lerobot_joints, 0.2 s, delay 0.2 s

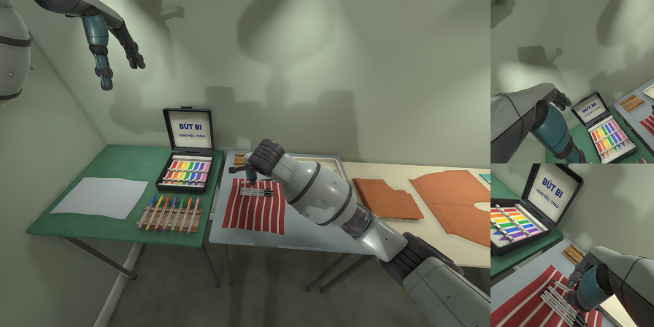R joints 64 26 -55 112 22 -88 48, 677 15 67, -2 -1 -100, 98 20 -2, 5, tips 21 45 153, 30 69 154, 6 70 154. L joints 85 52 -20 116 61 -112 35, 657 344 482, 0 0 -100, -100 0 0, 119, tips 21 14 152, 30 -130 154, 6 -130 154. Torso joints 478. Base. Camera 198 6 643, 70 5 -71, 7 -100 0
{"right_j1.pos": 63.6, "right_j2.pos": 25.9, "right_j3.pos": -54.9, "right_j4.pos": 111.7, "right_j5.pos": 22.2, "right_j6.pos": -87.5, "right_j7.pos": 48.1, "right_grip.pos": 4, "right_thumb_x.pos": 21.1, "right_thumb_y.pos": 44.9, "right_thumb_z.pos": 152.8, "right_index_x.pos": 29.8, "right_index_y.pos": 69.5, "right_index_z.pos": 154.3, "right_middle_x.pos": 6.1, "right_middle_y.pos": 70.3, "right_middle_z.pos": 154.4, "left_j1.pos": 85.0, "left_j2.pos": 51.6, "left_j3.pos": -20.2, "left_j4.pos": 115.8, "left_j5.pos": 61.5, "left_j6.pos": -112.3, "left_j7.pos": 35.2, "left_grip.pos": 100, "left_thumb_x.pos": 21.4, "left_thumb_y.pos": 13.5, "left_thumb_z.pos": 151.9, "left_index_x.pos": 29.9, "left_index_y.pos": -129.6, "left_index_z.pos": 153.6, "left_middle_x.pos": 5.8, "left_middle_y.pos": -130.1, "left_middle_z.pos": 154.5, "t1.pos": 478.3, "forward.pos": 0.0, "left.pos": 0.0, "turn_left.pos": 0.0}

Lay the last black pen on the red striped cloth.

{"right_j1.pos": 59.8, "right_j2.pos": 23.7, "right_j3.pos": -55.4, "right_j4.pos": 113.3, "right_j5.pos": 12.7, "right_j6.pos": -93.5, "right_j7.pos": 59.1, "right_grip.pos": 0, "right_thumb_x.pos": 22.0, "right_thumb_y.pos": 52.9, "right_thumb_z.pos": 150.5, "right_index_x.pos": 29.1, "right_index_y.pos": 64.6, "right_index_z.pos": 152.5, "right_middle_x.pos": 6.2, "right_middle_y.pos": 68.2, "right_middle_z.pos": 153.2, "left_j1.pos": 85.0, "left_j2.pos": 51.6, "left_j3.pos": -20.2, "left_j4.pos": 115.8, "left_j5.pos": 61.4, "left_j6.pos": -112.4, "left_j7.pos": 35.2, "left_grip.pos": 100, "left_thumb_x.pos": 21.4, "left_thumb_y.pos": 13.5, "left_thumb_z.pos": 151.9, "left_index_x.pos": 29.9, "left_index_y.pos": -129.6, "left_index_z.pos": 153.6, "left_middle_x.pos": 5.8, "left_middle_y.pos": -130.1, "left_middle_z.pos": 154.5, "t1.pos": 478.3, "forward.pos": 0.0, "left.pos": 0.1, "turn_left.pos": 0.0}
